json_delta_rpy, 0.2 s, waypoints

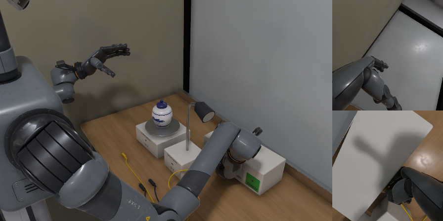R 613 -76 56, 4 92 -39, 9 -39 -92, 1, tips 18 50 119, 25 68 127, 6 66 127, -12 33 68. L 430 279 357, 58 -81 -5, -71 -48 -52, 96, tips 17 13 122, 29 -106 123, 6 -107 125, -18 -107 121. Base. Camera 13 -675 766, 46 72 -52, 83 -55 -2

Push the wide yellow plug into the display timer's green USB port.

{"right": {"position": {"x": 0.0, "y": 0.6, "z": 0.7}, "rotation": {"roll": -0.1, "pitch": -0.6, "yaw": -0.3}, "grip": 0.00, "thumb": {"thumb_x": 7.6, "thumb_y": 15.7, "thumb_z": -7.4}, "index": {"index_x": -0.8, "index_y": -8.1, "index_z": -1.5}, "middle": {"middle_x": 0.0, "middle_y": -8.2, "middle_z": -3.0}, "ring": {"ring_x": 0.3, "ring_y": -0.8, "ring_z": 0.9}}, "left": {"position": {"x": 2.4, "y": 0.1, "z": -0.9}, "rotation": {"roll": 0.1, "pitch": 0.2, "yaw": 0.0}, "thumb": {"thumb_x": 0.0, "thumb_y": -0.1, "thumb_z": 0.0}, "index": {"index_x": 0.0, "index_y": 0.1, "index_z": 0.0}, "middle": {"middle_x": 0.0, "middle_y": 0.1, "middle_z": 0.0}}, "base": {"forward": 0.4, "left": 0.0, "turn_left": 0.0}}
